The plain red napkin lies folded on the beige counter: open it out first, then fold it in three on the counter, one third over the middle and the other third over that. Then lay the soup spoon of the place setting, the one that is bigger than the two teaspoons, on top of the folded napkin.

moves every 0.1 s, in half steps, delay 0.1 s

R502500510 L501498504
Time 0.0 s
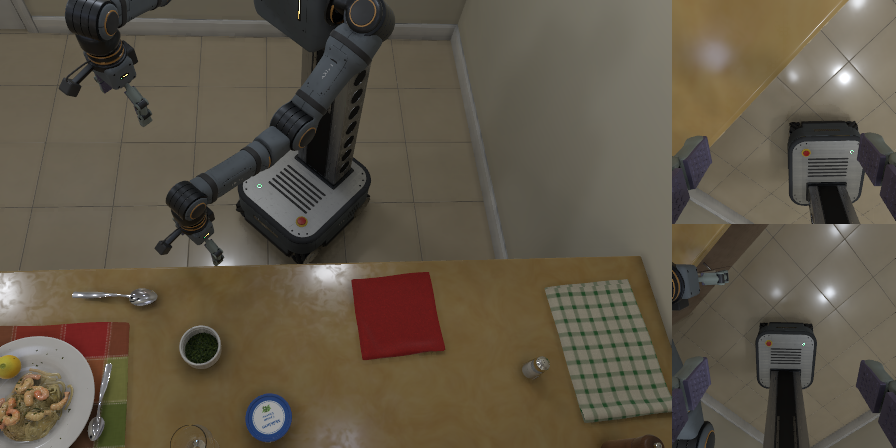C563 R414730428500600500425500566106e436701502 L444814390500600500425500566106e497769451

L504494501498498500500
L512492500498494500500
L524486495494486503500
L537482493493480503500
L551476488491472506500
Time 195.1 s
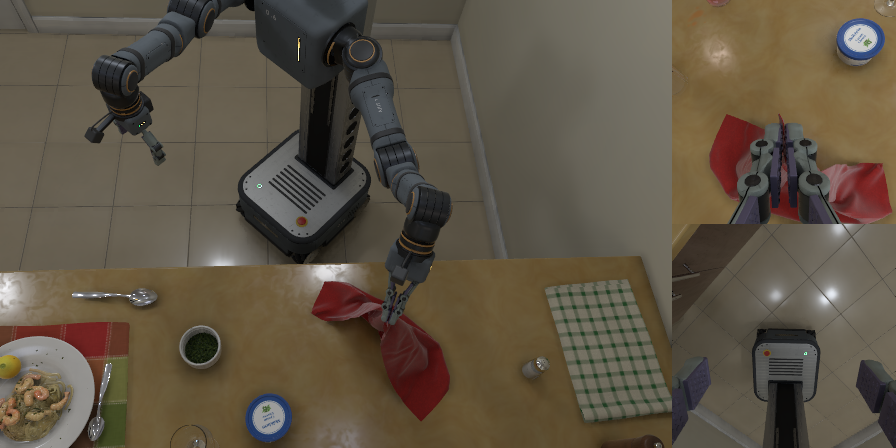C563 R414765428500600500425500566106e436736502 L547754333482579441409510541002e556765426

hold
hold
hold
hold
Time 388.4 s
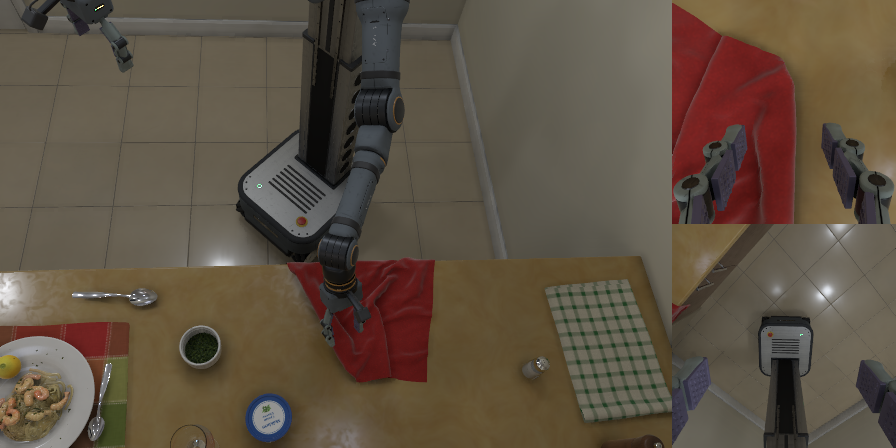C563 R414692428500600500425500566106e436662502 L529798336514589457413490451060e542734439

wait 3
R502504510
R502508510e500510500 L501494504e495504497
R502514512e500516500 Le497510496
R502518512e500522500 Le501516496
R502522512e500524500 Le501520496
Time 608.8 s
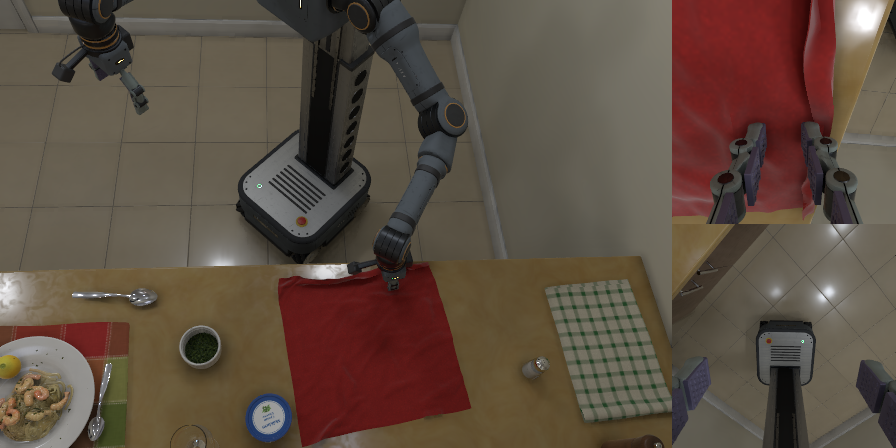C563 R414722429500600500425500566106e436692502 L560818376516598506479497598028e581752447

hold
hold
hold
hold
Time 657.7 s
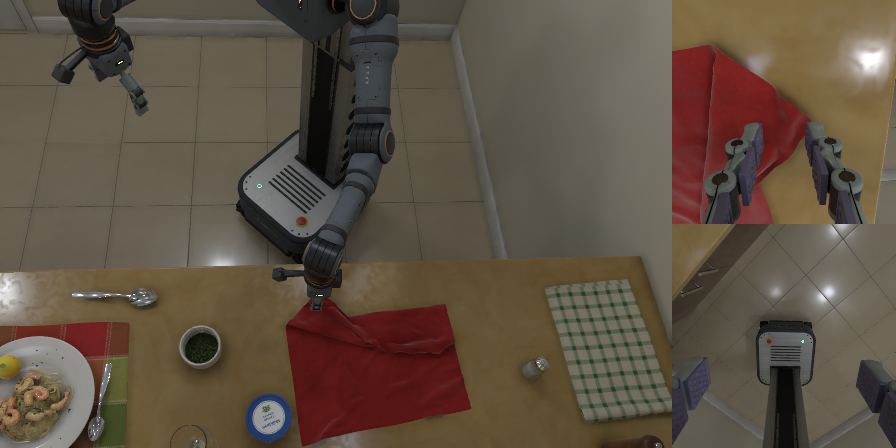C563 R414722428500600500425500566106e436692502 L514809360500600500499500600034e542760436

hold
L503500504
L507504505
L511512506500498500500
L514518508
L516526509
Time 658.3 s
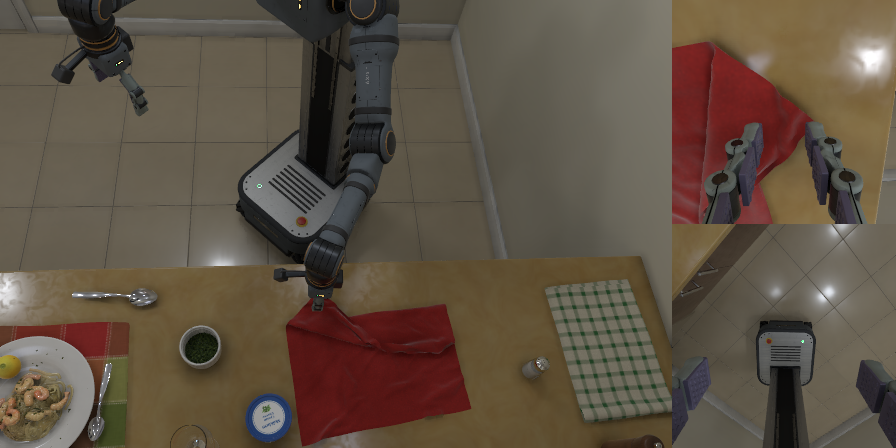C563 R414722428500600500425500566106e436692502 L515810360500600500499500600034e542760436

L514530510500498500500
L510530508
L505528505
L501524506
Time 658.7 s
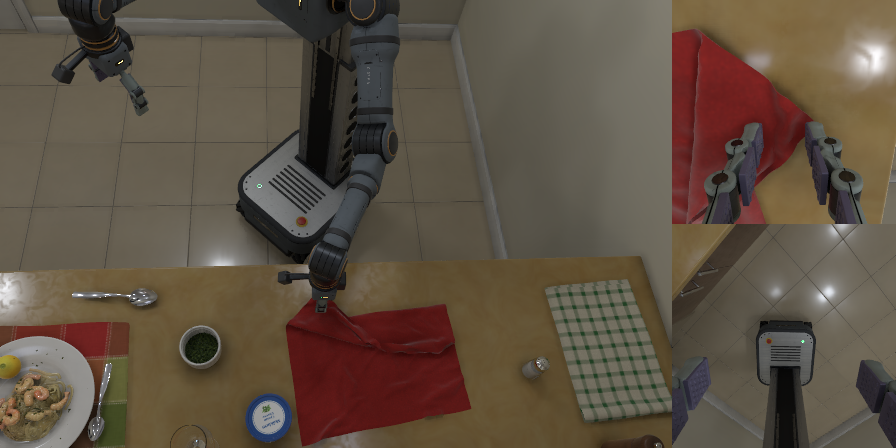C563 R414722428500600500425500566106e436692502 L517815360500600501498499600034e544762437

L501518504
L499510504
hold
hold
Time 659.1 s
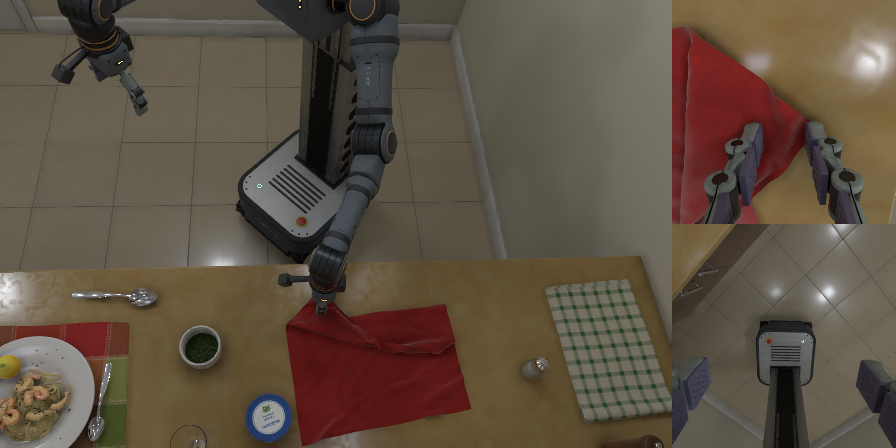C563 R414722428500600500425500566106e436692502 L517818360500600501498499600034e543762438

hold
L501498504
L501500504
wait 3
L501502504
hold
hold
L501502496500498500490
L500500490500498500490
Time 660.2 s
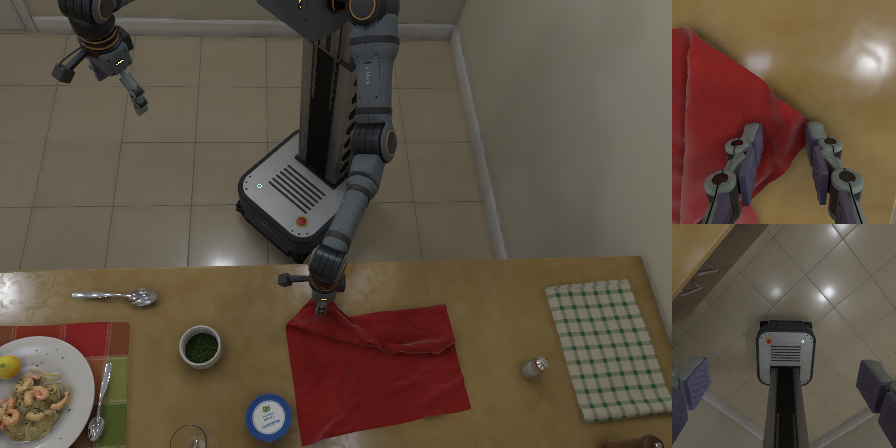C563 R414722428500600500425500566106e436692502 L517818360500600500498500600034e543762438

L500500488500500500490
L500500492500500500500
L500500498500500500490
hold
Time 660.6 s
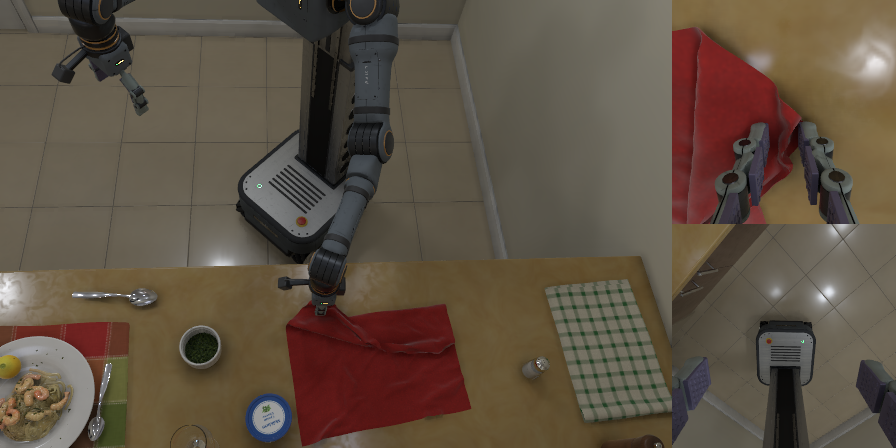C563 R414722428500600500425500566106e436692502 L517818358500600500497499600022e541761437

L501500504
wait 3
L501500496500500500492
L500500490500500500492
L500500490500500500492
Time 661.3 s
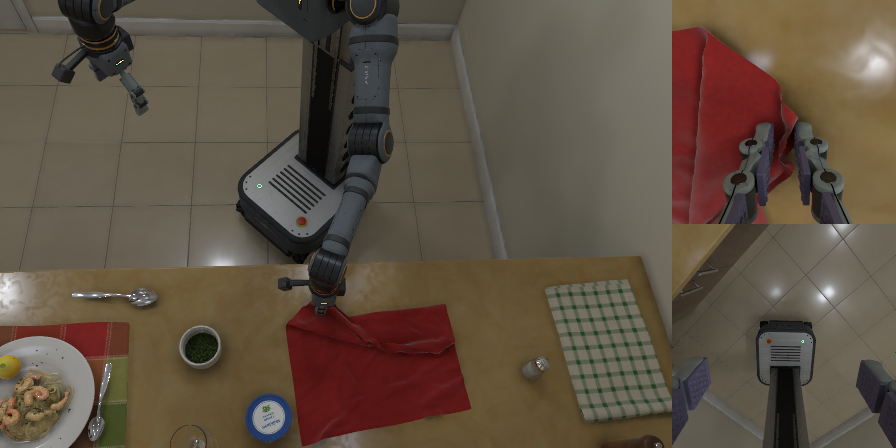C563 R414722428500600500425500566106e436692502 L517818358499600500497500600016e541761436

L501502494
L500500498498500500495
hold
L501498504
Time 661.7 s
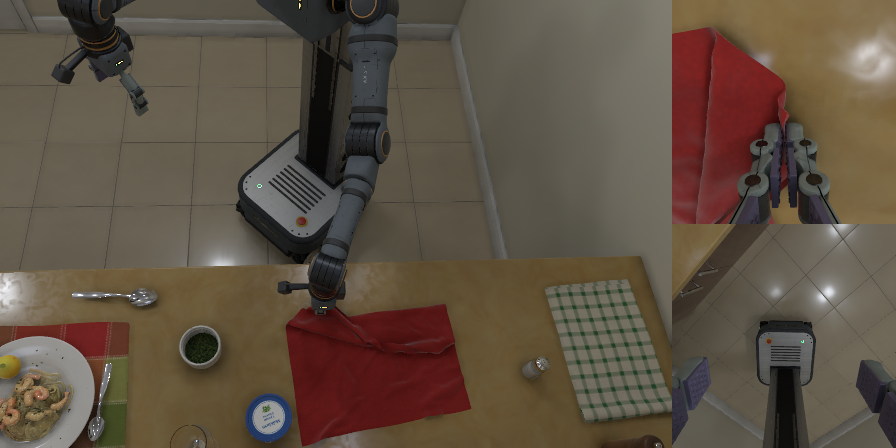C563 R414722428500600500425500566106e436692502 L517819356499600500497500600002e539759435

hold
hold
hold
hold
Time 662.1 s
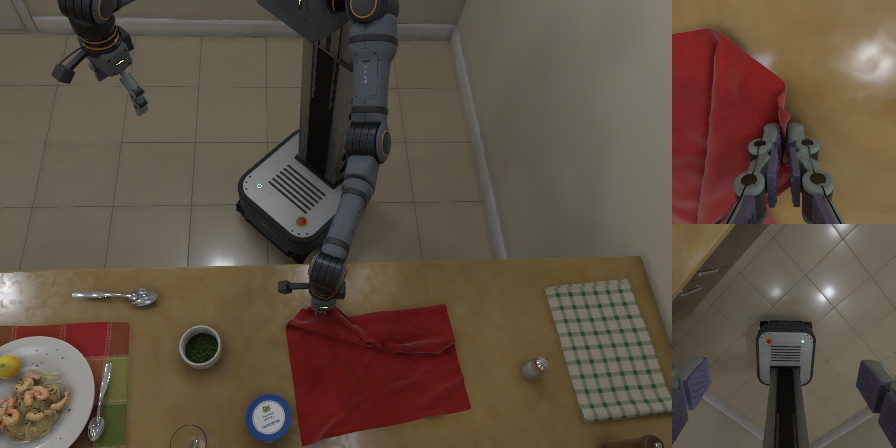C563 R414722428500600500425500566106e436692502 L517819356499600500497500600004e539759435

hold
hold
hold
hold
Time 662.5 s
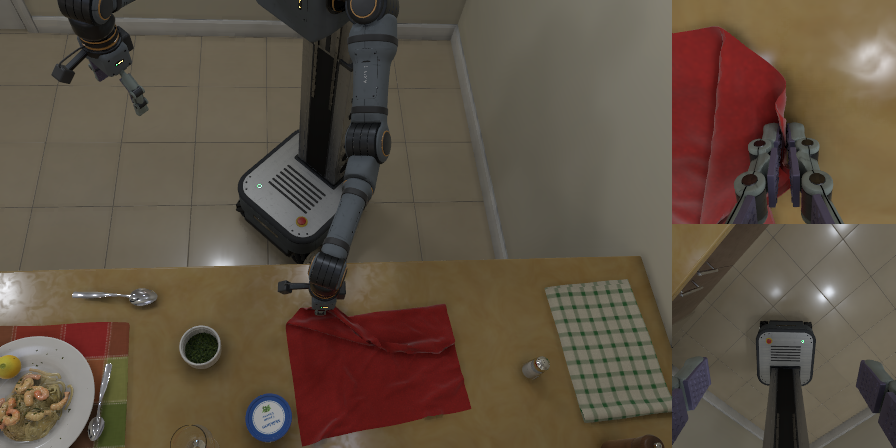C563 R414722428500600500425500566106e436692502 L517819356499600500497500600004e539759435

hold
hold
hold
hold
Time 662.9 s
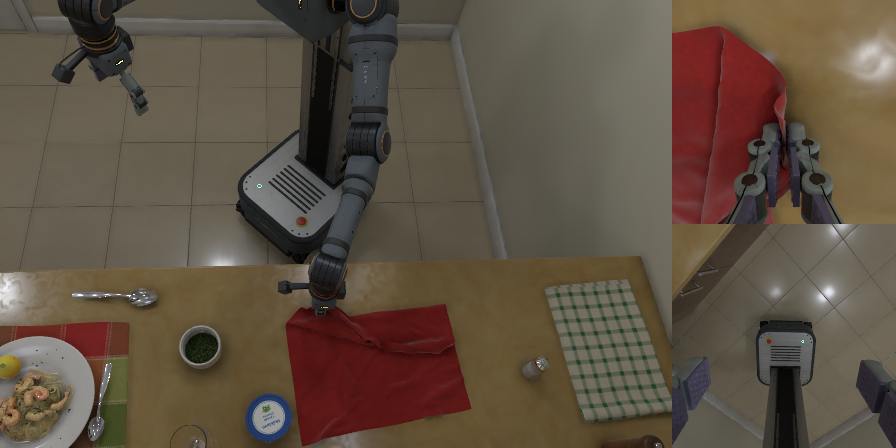C563 R414722428500600500425500566106e436692502 L517819356499600500497500600003e539759435

hold
hold
hold
hold
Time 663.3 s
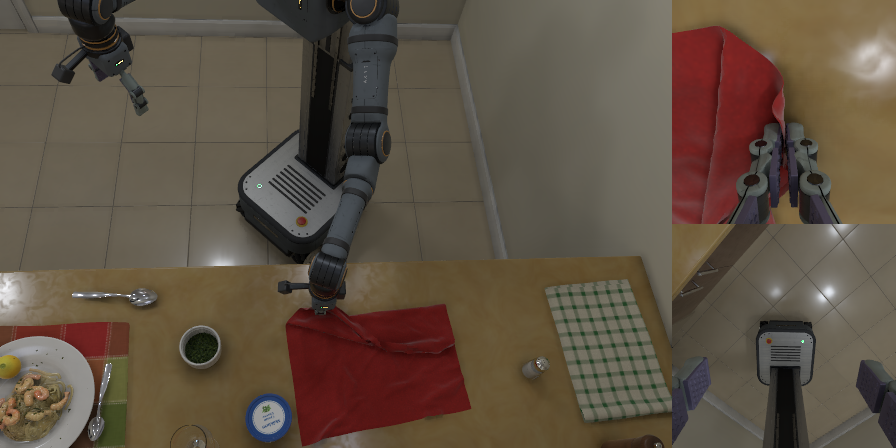C563 R414722428500600500425500566106e436692502 L517819356499600500497500600003e539759435

hold
hold
hold
hold
